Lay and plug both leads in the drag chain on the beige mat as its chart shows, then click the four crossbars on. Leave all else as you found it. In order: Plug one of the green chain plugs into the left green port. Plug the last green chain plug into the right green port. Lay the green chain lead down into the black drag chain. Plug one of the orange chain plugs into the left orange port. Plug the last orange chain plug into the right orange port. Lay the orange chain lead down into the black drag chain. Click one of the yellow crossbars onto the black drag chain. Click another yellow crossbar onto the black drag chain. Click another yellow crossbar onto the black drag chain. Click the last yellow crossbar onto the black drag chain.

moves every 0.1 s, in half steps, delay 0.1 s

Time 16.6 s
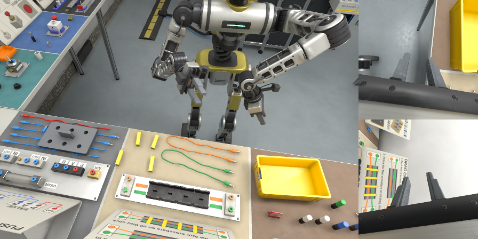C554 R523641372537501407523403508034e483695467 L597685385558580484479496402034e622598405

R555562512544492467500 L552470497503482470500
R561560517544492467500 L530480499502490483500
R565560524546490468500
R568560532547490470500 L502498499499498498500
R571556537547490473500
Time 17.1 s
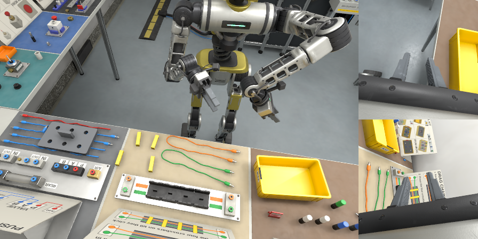C554 R540658378549526417493406467034e499699468 L604680385570571491487500401034e622599405

R576552546549490476500 L500502500
R578550554551488477500
R578546561551488480500e542502505
R578542570553486483500e518500499
R576538578552486486500e493498488
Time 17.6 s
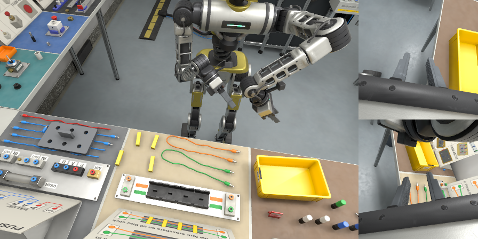C554 R562671393565549441482435426034e511700470 L604681385570571491488500401034e622599405

R573534585552486490500e490498487
R568528592553484495500e501496486
R564522597550482498500e501494481
R554518600548482502500e502496480
R545514601544484504500e507496480
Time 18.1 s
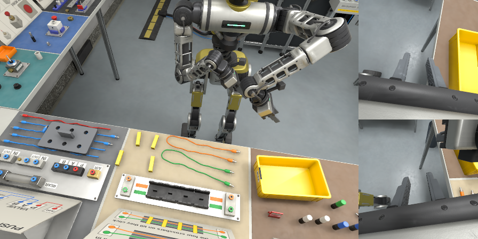C554 R580679419573565479492478403034e510699466 L604681385570571491488500401034e622599405

R536508588538486506500e514496485
R524504569529486506500e507494480
R513502541516492504500e497494483
R504502514
hold
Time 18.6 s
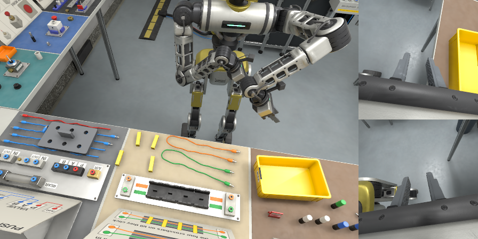C554 R586681434571571500501500400034e511698462 L604681385570571491488500401034e622599405

R500498500500498500500
hold
hold
hold
B500500495
B501500484
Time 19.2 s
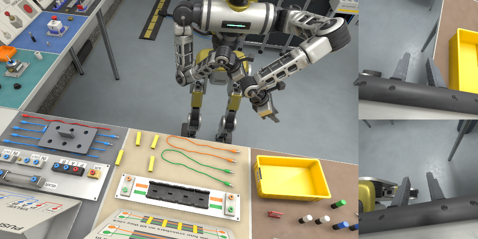C554 R585680434571571501501500400034e511698462 L604681385570571491487500401034e621599405

B503500470
R499500498 L497500499 B504500457
B505500446
B506500438
B506499432
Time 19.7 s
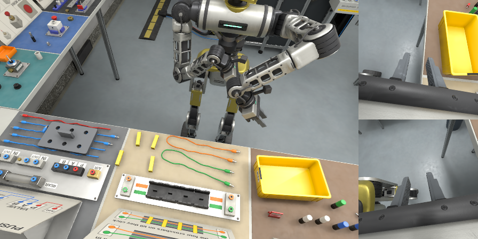C554 R575680429570571488484500401034e507698469 L584681377567571479470500405034e605599394

R497502499500502500500 L499500498 B506499428
R498500501 L498500501500502500500 B506500426
B506500428
B506500433
B506499440
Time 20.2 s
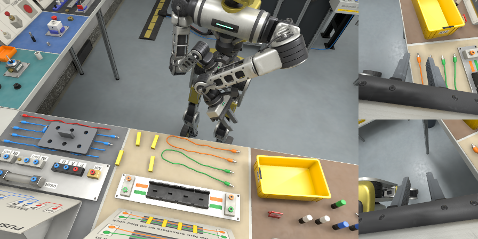C554 R556680425564571469457500410034e502698483 L551681373559571461445500417034e576599383

B505499448
B504500459
L502498499 B502500471
B501500485
R502500499500498500500 L504500500500498500500 B504500500
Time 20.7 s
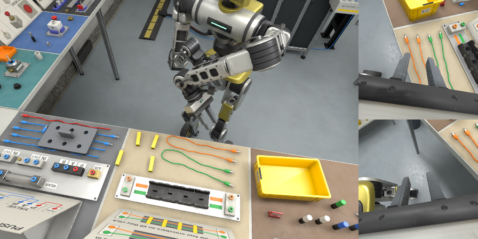C554 R547680425559571461445500417034e501698490 L535680374553571453434500425034e560599381

B515501518
R501502497 L501502497 B529501536
B542502551
L498502497 B550502559
B551502560
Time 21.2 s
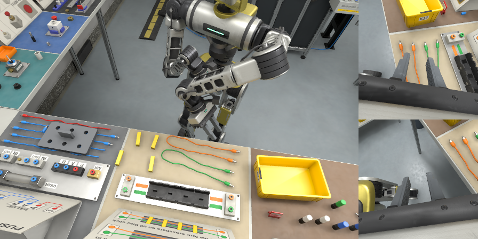C554 R546680410564571470458500409034e491698467 L542680357559571462446500416034e566599368

R502500499 L502500499 B546502555
B536502544
B523501527
hold
R498498504 L498498504
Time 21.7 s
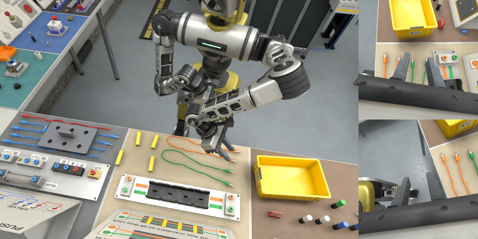C554 R547681394568571480471500404034e485698443 L550681341564571471458500409034e572599355

hold
hold
hold
hold
hold
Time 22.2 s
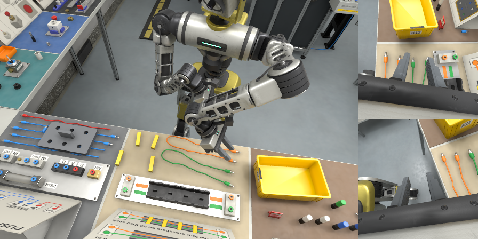C554 R547680395567571479471500404034e485698444 L549680343564571470458500409034e572599356

L500520488
L498544473
L497564463500502500500e494556482
L495574456e500572479
L499582454e502588480
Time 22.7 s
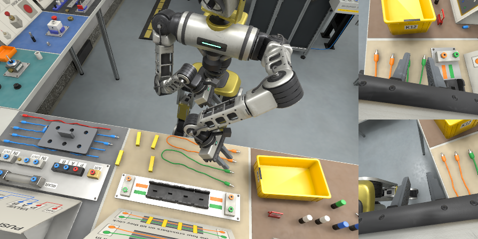C554 R547680395567571479471500404034e485698444 L549693335564571470457500410034e571610353

L500582456500502500500e497582488
L505572469e507572491
L509560483e508556493
L511544491e508540498
L509532492e511530498
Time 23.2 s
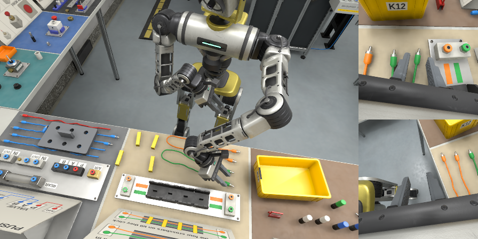C554 R547680395567571479471500404034e485698444 L550711328564570470457501410034e572628350

L510526494e515528498
L511524496e513522499
L508514498
L502504499
hold
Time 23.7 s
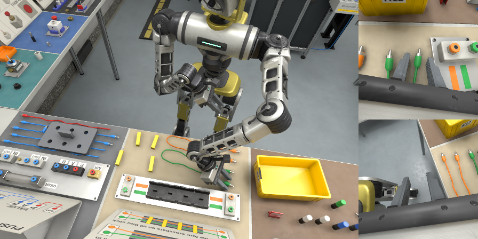C554 R547680395567571479471500404034e485697444 L552716327564570469456500410034e574633350

hold
L502502499500500500466
hold
hold
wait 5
R502502487 L502488499
